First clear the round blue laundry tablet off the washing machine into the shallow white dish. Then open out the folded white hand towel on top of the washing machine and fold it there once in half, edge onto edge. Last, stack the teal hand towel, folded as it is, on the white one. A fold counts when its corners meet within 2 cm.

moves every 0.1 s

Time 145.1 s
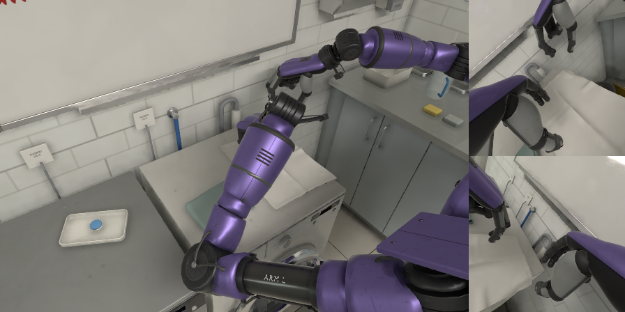C542 R554687538486599505407485534061t526538718i541626719m511626719r483570616l462568604e718634528 L527703471502600499540499408116t526489718i541347720m511347719r483429616l463432604e489689348

L474525507500488501500t500504500i500497500m500496500e502507496
L482525505500491502500t500511500i500489500m500489500
L489523503500494502500t500508500m500492500
L495519501
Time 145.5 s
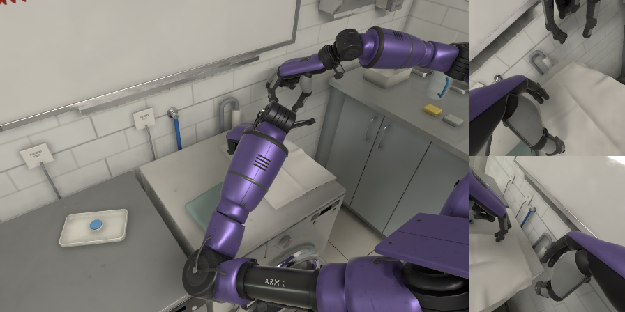C542 R554687538486599505407485534061t526538718i541626719m511626719r483570616l462568604e718634528 L520713473502600498550497414137t526500718i541336720m511336719r483429616l463432604e490693346

L498513500501499501500
L500506499
hold
hold
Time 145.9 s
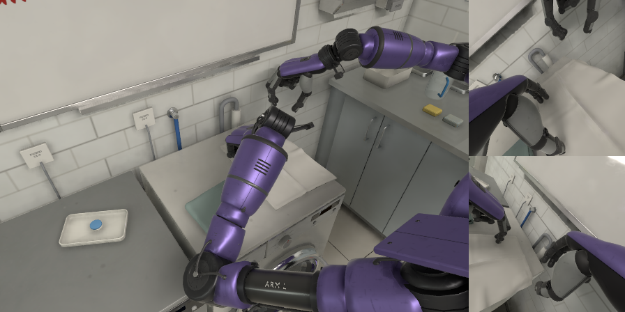C542 R554687538486599505407485534061t526538718i541626719m511626719r483570616l462568604e718634528 L519717473501600498551498414141t526502718i541335720m511334719r483429616l463432604e490694344

L502502499
L501505499
L501507499
L501505499
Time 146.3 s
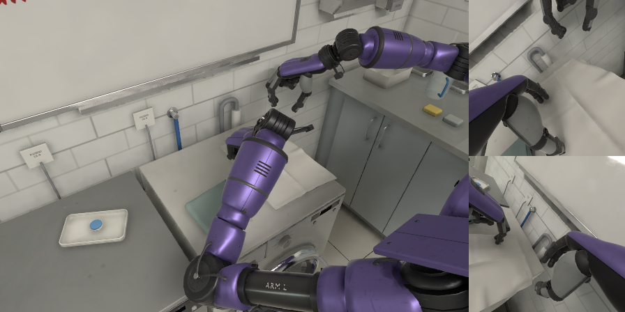C542 R554687538486599505407485534061t526538718i541626719m511626719r483570616l462568604e718634528 L519719474501600499551498414141t526502718i541335720m511335719r483429616l463432604e491695343

L499503498
L497503497500499500500
L495502495m499500500
L494502493499498499500
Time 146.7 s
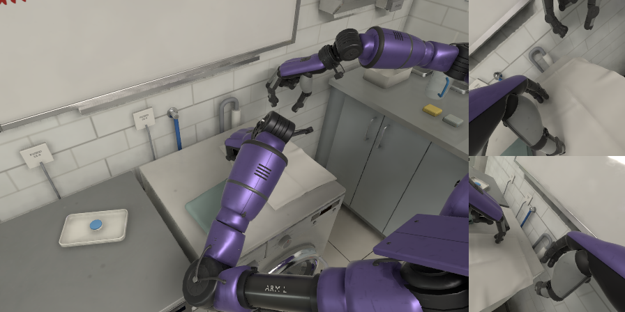C542 R554687538486599505407485534061t526538718i541626719m511626719r483570616l462568604e718634528 L517719472500600500552500415141t526502718i541335720m511334719r483429616l463432604e490696341

L493501492
L492501492498498500500
L492501492498498500500
L493501493
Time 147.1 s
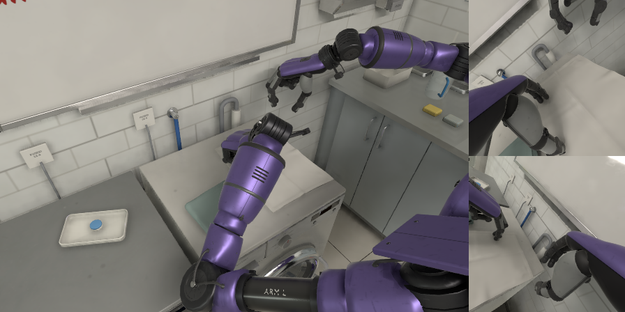C542 R554687538486599505407485534061t526538718i541626719m511626719r483570616l462568604e718634528 L515719470500600500554500416141t526502718i541335720m511334719r483429616l463432604e489696338

L494501494499499499500
L496501495t500499499i500499499
L498501497m499501501
L499501498498499500500
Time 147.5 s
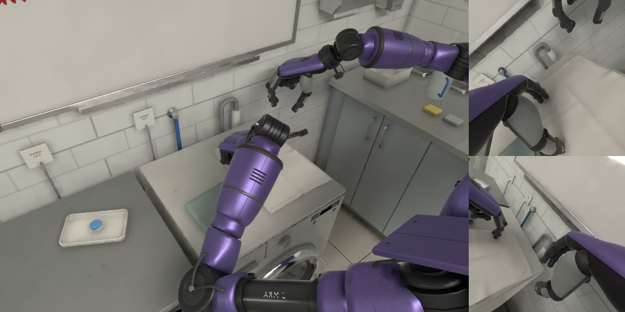C542 R554687538486599505407485534061t526538718i541626719m511626719r483570616l462568604e718634528 L513719468501600500554500416141t526501717i541334719m511334719r483429616l463432604e489696336

Lt500501500
Li500501501
Rt500501499 Lt500499501i500502501m500501501
R499500499500502499500 L500497499m500502501
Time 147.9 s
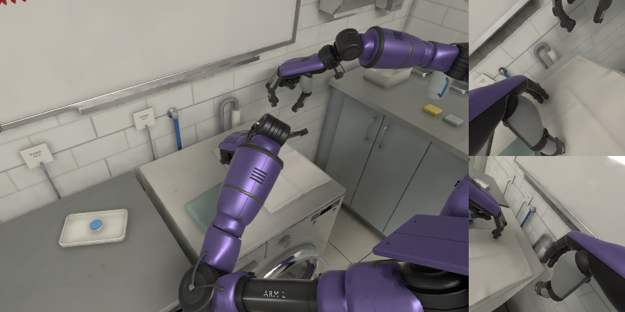C542 R554687538487599505407486534061t526539717i541626719m511626719r483570616l462568604e718634528 L513719468500600499555500416140t526501718i541335720m511335720r483429616l463432604e489696337

R496501498499503498500t500501500i500501500 L500491499t500496500i500504500m500504500
R493503497499505498500t500505500i500499500m500498500r500500499l501500499 L499485501500500499500t500493500i500502500m500503499r500500499l500500499
R491504497499507497500t500502500i500497500m500497500r499500500l501500500 L498481503500501500500t500481501i500508501m500507499r500500495l500500496e498489511
R490506497499508497500t500508498i500495499m500496499r500500498l501500498 L495482506500502500500t500495500i500504500m500505500r500501500l501500500
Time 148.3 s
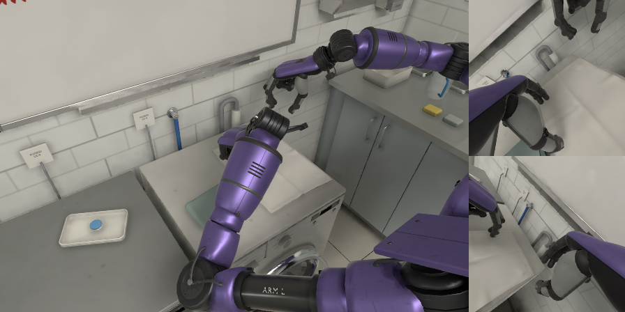C542 R552689537490599504410490541056t526542717i541625719m511624719r483570615l463568604e712633527 L512714469500600499554499416127t527493718i541339720m511339719r483430614l463432603e488693339

R489508498499509497500t500500501i500498500m500498500r500500501l500500501 L491485511500502500500t500495500i500507500m500508500r500500501l500500501
R490511497499509497500t500503500r500500499l500500499 L487490515500502499500i500508499r500500503
R490512498499508497500t501509499i499496500m500496499r500501496l500501496 L484490520500503500500t500494500i500510500m500508500l500500501
R491511497500507497500t500502500i500499500m500499500r500500501l501500500 L483490522501503500500t500490500i500511500m500512500
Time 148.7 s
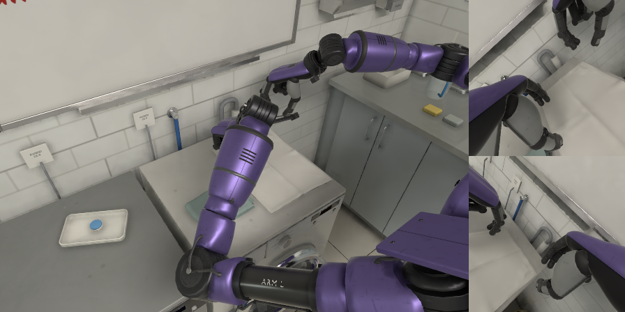C542 R547694537496600501416496555045t527549717i541620719m511620718r483571612l463569601e703633525 L505709477501600497550497413109t527486718i541351720m511350719r483430616l463432604e487688344

R491512497500506498500t500507499i500496500m500496500r500500498l501500498 L482491524502503501500t500490500i500512500m500512500
R492513497500506498500t499494501i501500500m500500501r500500503l500500503 L481494523503503501500t500491500i500511500m500512500
R493514498500505498500t499496501i500498501m500499501l500500502 L482497522503502501500t500491500i500512500m500512500
R494514498501505499500 L483500520503501501500t500491500i500511500m500512500
